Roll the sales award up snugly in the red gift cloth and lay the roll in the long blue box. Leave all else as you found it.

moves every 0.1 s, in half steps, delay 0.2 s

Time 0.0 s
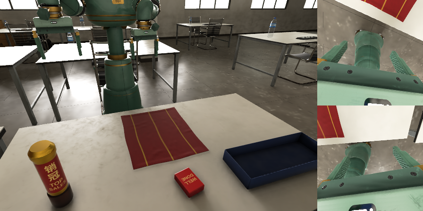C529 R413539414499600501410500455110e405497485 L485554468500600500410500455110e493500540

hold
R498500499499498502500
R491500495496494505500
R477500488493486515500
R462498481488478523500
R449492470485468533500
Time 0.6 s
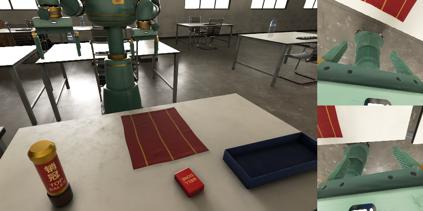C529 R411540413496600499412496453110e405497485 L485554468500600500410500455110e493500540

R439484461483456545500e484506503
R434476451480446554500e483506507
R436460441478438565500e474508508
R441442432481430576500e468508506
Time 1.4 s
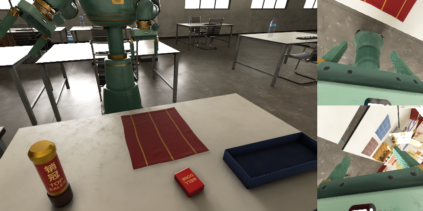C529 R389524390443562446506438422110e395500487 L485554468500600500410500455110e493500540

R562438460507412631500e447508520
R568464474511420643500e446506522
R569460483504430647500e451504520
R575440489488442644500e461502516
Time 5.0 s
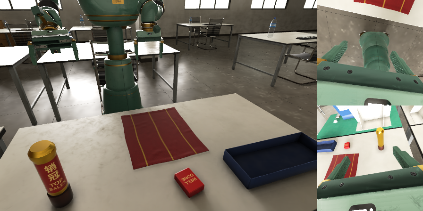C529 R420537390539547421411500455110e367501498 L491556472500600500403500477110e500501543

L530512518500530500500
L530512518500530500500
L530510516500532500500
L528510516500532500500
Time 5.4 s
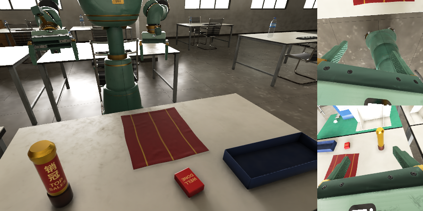C529 R420537390539547421411500455110e367501498 L497559475500600500400500500110e508500547

L528512518500530500500
L528512518500530500500
L528512518500532500500
L528510518500532500500
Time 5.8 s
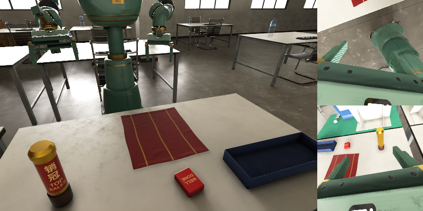C529 R420537390539547421411500455110e367501498 L504561479500600500403500524110e515499550

L530510516500530500500
L530510516500530500500
L528510518502530501500
L528510518500530500500
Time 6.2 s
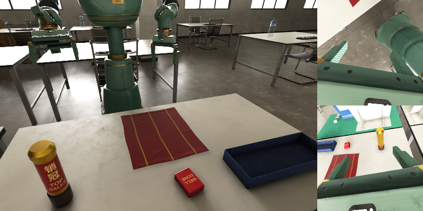C529 R420537390539547421411500455110e367501498 L510564483500600500412500547110e522497553

L528512518500532500500
L528512518500532500500
L528512516500530500500
L530512516500530500500
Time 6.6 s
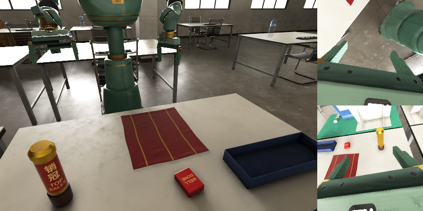C529 R420537390539547421411500455110e367501498 L516566486500600500425500566110e527495556

L530512518500530500500
L527510515500528500500
L522508511500524500500
L516504509500518500500
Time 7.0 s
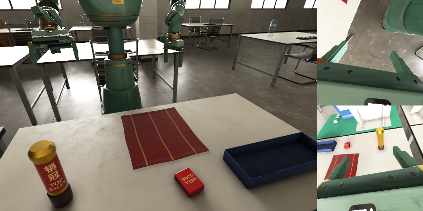C529 R420537390539547421411500455110e367501498 L522569490500600500443500582110e532492558

L510504508500510500500
L503502503500504500500
L501500503500502500500
hold
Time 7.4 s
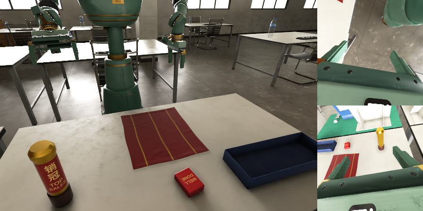C529 R420537390539547421411500455110e367501498 L526571492500600500455500589110e535491560

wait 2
R502498501
hold
R500498500e498506499 L500498500e504506501
Re496512499 Le506510502
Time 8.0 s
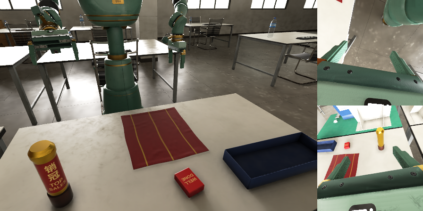C529 R420537390539547421411500455110e367501498 L526571492500600500456500590110e535491560

hold
Re497514501 Le506512502
Re497520501 Le508516503
Re497524501 Le509518503
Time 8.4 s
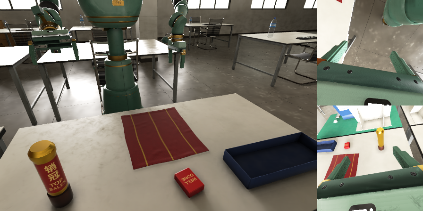C529 R420536390539547421411500455110e366503498 L526571492500600500456500590110e536492560

Re498524499 Le509518503
Re498526499 Le509520503
Re498528499 L500498500e509522503
Re499530497 Le509524503
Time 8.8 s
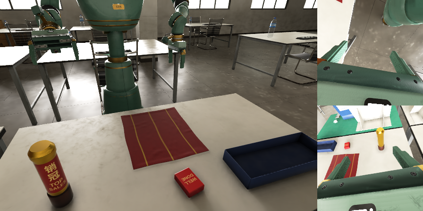C529 R420536390539547421411500455110e366508498 L526571492500600500456500590110e537496561

Re499532497 Le512524502
R500498500e499534496 Le514526503
Re497536495 Le515528501
Re498538493 Le515530501
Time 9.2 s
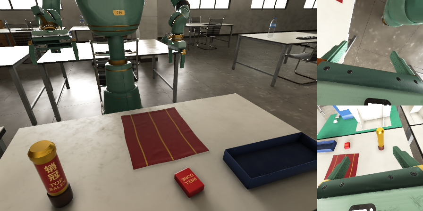C529 R420537390539547421411500455110e366514498 L526570492500600500456500590110e540501562

Re501540492 Le515530501
R500496500e501540490 Le515530499
Re500540487 Le516530497
Re500540487 Le516528495
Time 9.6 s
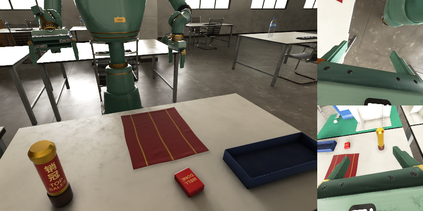C529 R420536390539547421410500455110e365523497 L526570492501600500456500590110e543507562

Re503540486 Le516528495
Re503540486 Le516528495
Re503540484 Le517526493
Re504540482 Le517526493
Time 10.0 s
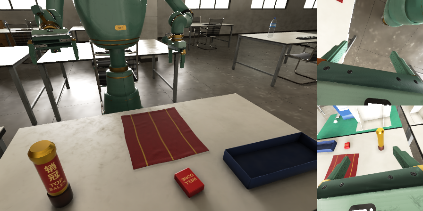C529 R420536390539547421410500455110e365532495 L526570492500600500456500590110e546513562

Re504540480 Le518526491
Re503540480 Le518524491
Re503538478 Le518524489
Re506538477 Le520522490
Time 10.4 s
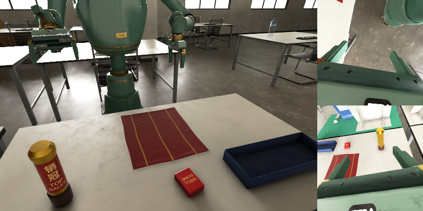C529 R420536390539547421410500455110e366540491 L526570492500600500456500590110e550519560

Re506538475 Le521522488
Re507538473 Le521520488
R500500500e507538473 Le522520486
Re506538470 Le522518486
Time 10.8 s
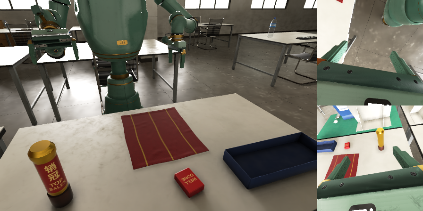C529 R420536390539547421410500455110e367549486 L526570492500600500456500590110e555524558

Re507536466 Le522518484
Re509536465 Le522518484
Re510536463 Le522516484
Re509534461 Le521514482
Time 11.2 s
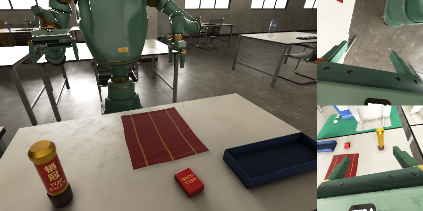C529 R420536390539547421410500455110e368557480 L526570492500600500456500590110e559528555

R500500500e509532461 Le520514484
Re509532459 Le520514484
Re509528461 Le518512483
Re509522465 Le515510486
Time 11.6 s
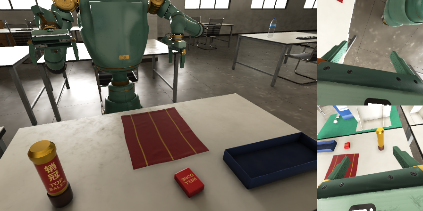C529 R420536390539547421410500455110e370565472 L526570492501600500456500590110e564531552

Re508518469 Le513508487
Re505516472 Le512508489
Re504514474 L500502500e509506491
R500502500e504512476 Le509506491
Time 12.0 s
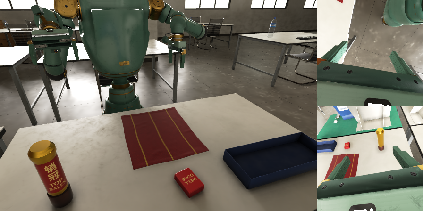C529 R420536390539547421410500455110e372570465 L526570492500600500456500590110e568534548

Re503510478 Le509506492
hold
Re503506484 Le506504496
L499502502
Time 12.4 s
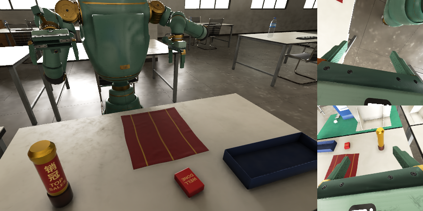C529 R420536390539547421410500455110e373573459 L526570492500600500456500590110e570535546

R500502500
hold
hold
hold
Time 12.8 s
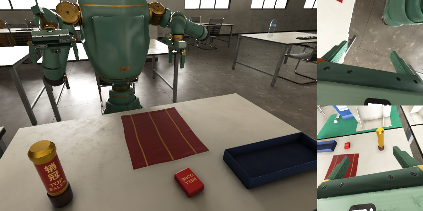C529 R420536390539547421411500455110e373574457 L526571492500600500456500590110e571535546

hold
hold
B503501498
B507503496
B511505494
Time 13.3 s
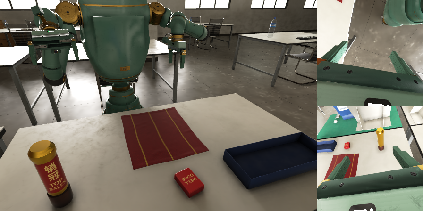C529 R420537390539547421410500455110e373574458 L526571492500600500456500590110e571535546

B516506492
B520508490
B522509488
B525510487
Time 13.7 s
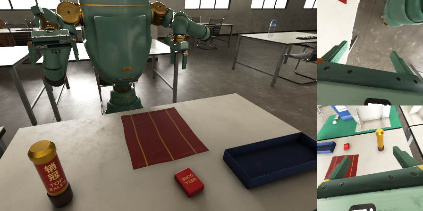C529 R421536387538547420410500457110e376574455 L529571487500600500457500590110e574535540

B527511486
B528512485
B529512484
B529512484
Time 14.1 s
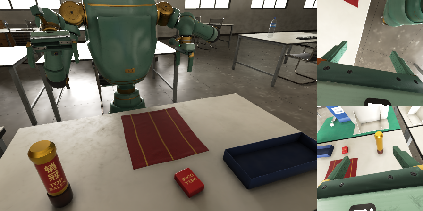C529 R423536380535547419408500460110e381574450 L536571476500600500461500592110e583535527

B528511485
B527511486
B524510488
B521509489
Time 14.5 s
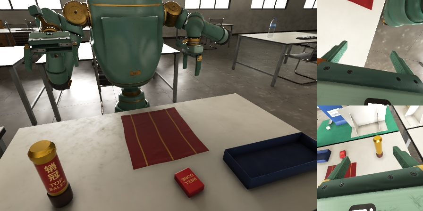C529 R426537372531547417406500465110e387574444 L543571462500600500465500594110e592535511

B518507490
B515506492
B510504495
B505502497
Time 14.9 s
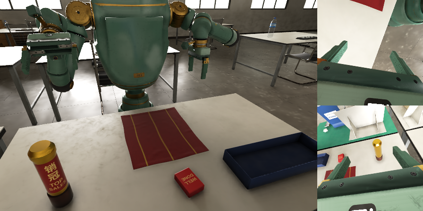C529 R428537366528547416405500468110e391574439 L548571452500600500468500595110e599535499

hold
hold
hold
hold
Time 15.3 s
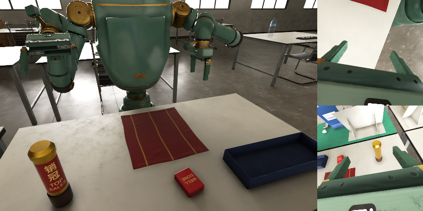C529 R428537364527547416405500469110e392574437 L549571448500600500469500595110e601535495

R498510500
R498522500498500500500
R496538497496500499500
R494550497496500499500
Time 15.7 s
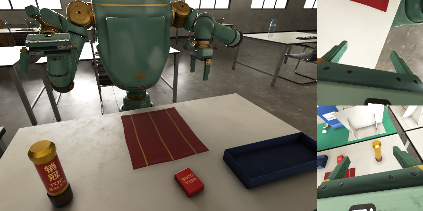C529 R428537364527547416405500469110e392575438 L549571448500600500469500595110e601535495

R495562495494500497500
R497568491492500497500
R498568486492500499500
R499564482494500499500
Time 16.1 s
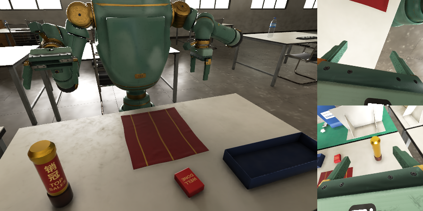C529 R427548363528545415405500469110e392580451 L549571448500600500469500595110e601535495

R499562482494500497500
R499560482492500499500
R500556478492500499500
R503552474494500497500
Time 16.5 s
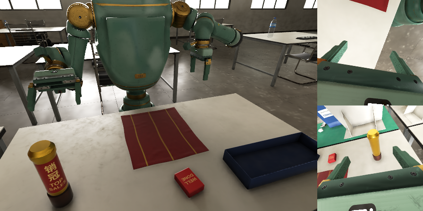C529 R427563359529540413405500469110e392582462 L549571448500600500469500595110e601535495

R505548472494500497500
R505546472492502497500
R505542470492502497500
R507536469494500499500
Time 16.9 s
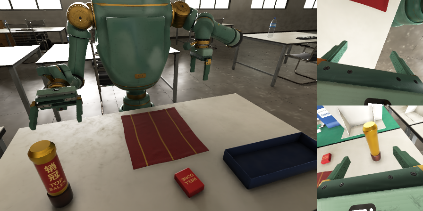C529 R428574353529535411405500469110e393583466 L549571448500600500469500595110e601535495

R508532467494500499500
R508530467494500497500
R510526467494500497500
R510524467494500499500
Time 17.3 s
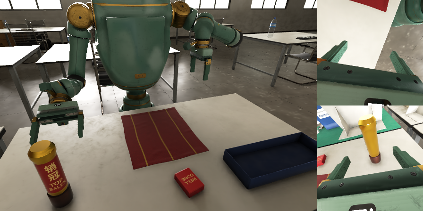C529 R429583346529530409405500470110e395583464 L549571448500600500469500595110e601535495

R512520466
R513520460
R515518452
R517514448
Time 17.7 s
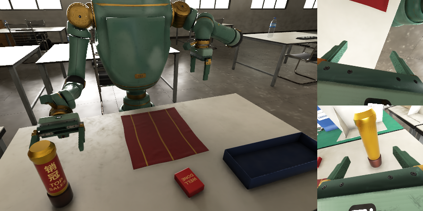C529 R432589339529527408405500469110e397583458 L549571448500600500469500595110e601535495

R517510450
R514506456
R509502469
R506500479
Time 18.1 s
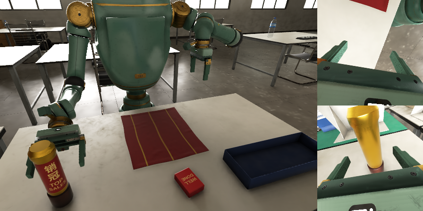C529 R435592327529527408405500469110e401581448 L549571448500600500469500595110e601535495

hold
R500500498
hold
hold
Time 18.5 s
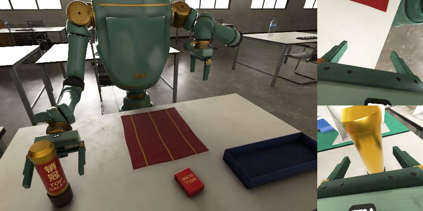C529 R437593322529527408405500469110e402579443 L549571448500600500469500595110e601535495

R500498500500500500493
hold
R500498500500500500493
hold
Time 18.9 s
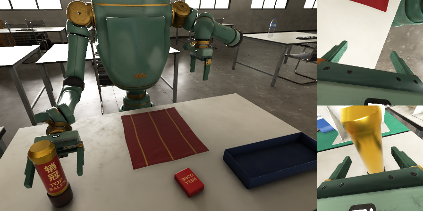C529 R437593322529527408405500469103e402579443 L549571448500600500469500595110e601535495

R500500502500500500493
hold
R500498502500500500493
R500498500
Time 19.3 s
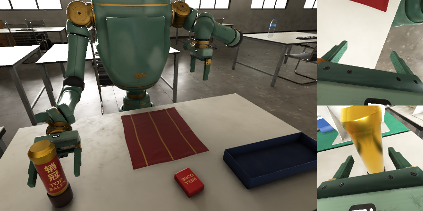C529 R437593322529527408405500469089e402579443 L549571448500600500469500595110e601535495

R500500500500500500493
hold
R500498500500500500493
hold
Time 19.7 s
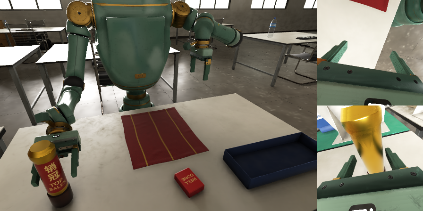C529 R437593322529527408405500469075e402579443 L549571448500600500469500595110e601535495

R500498502500500500493
hold
R500500500500500500493
hold
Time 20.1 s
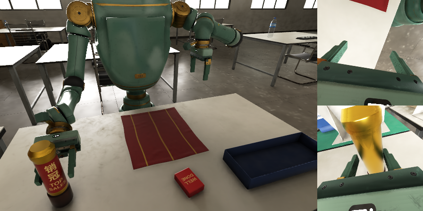C529 R437593322529527408405500469061e402579443 L549571448500600500469500595110e601535495

R500498500500500500493
hold
R500498502498500500493
hold
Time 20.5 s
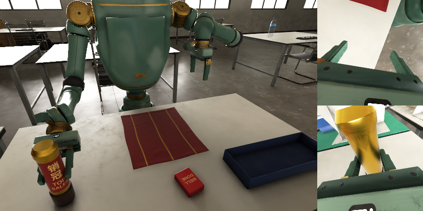C529 R437593322529527408405500469048e402579442 L549571448500600500469500595110e601535495

R500498500500500500500
hold
hold
R500498502
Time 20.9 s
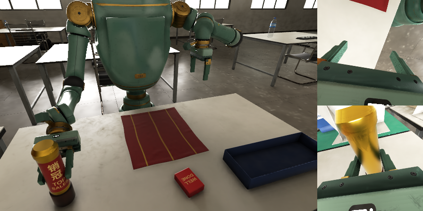C529 R437593322529527408405500469048e402579443 L549571448500600500469500595110e601535495

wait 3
R499486504
R501472508
R502454513e508504510
R504448515e508504510
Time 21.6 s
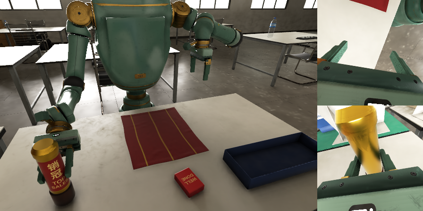C529 R437591323529527408405500469048e402579443 L549571448500600500469500595110e601535495

R506460521503494507500e495502505
R510478526506488513500e481498503
R515488529509486518500e472496499
R517492531509484520500e472494497
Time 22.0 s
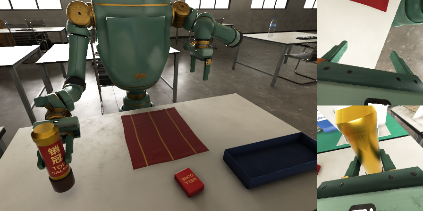C529 R438583327531530410406497467048e403580445 L549571448500600500469500595110e601535495

R520494534511484520500e474494497
R522494536511482520500e477492494
R524494537511482520500e483492493
R524494537511484520500e485492491
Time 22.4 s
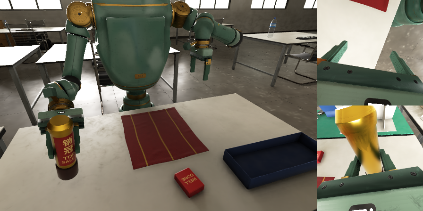C529 R442581334536542416411486456048e397579445 L549571448500600500469500595110e601535495

R526496537511484520500
R530498540511482520500
R529498542509482520500
R529498542509484520500
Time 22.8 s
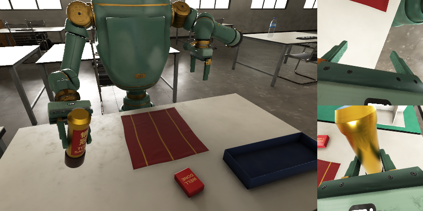C529 R447581342538554425421477444048e394577443 L549571448500600500469500595110e601535495

R531500542511484520500
R534502540511484520500
R535500543511484520500
R535500545511484520500
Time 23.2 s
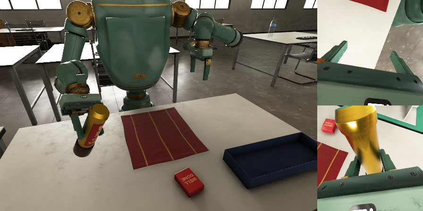C529 R454581351538565434432470433048e394576441 L549571448500600500469500595110e601535495

R533500546511482520500
R531500544513482520500
R531500542513484520500
R532500540511484520500
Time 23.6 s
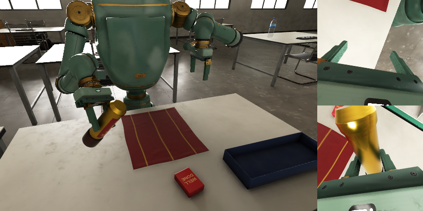C529 R461581360534575444446467423048e397576437 L549571448500600500469500595110e601535495

R529500542511484518500
R531502546511482518500
R534504549511482520500e544502493
R536504551510484522500
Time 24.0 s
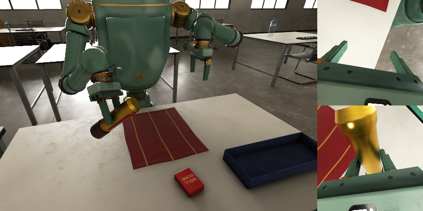C529 R467582369529584454461466414048e403575434 L549571448500600500469500595110e601535495

R538504551511484520500
R539506554511484520500
R539510558511484520500e549498500
R540512560511484520500e533490487
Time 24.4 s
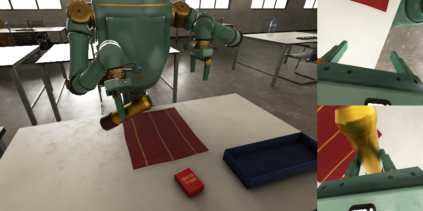C529 R475583380521591464477468408048e413575433 L549571448500600500469500595110e601535495

R543514558513482520500e520478469
R541514556513482520500e513466451
R537518555513484520500e508456441
R535520555513484520500e513450439
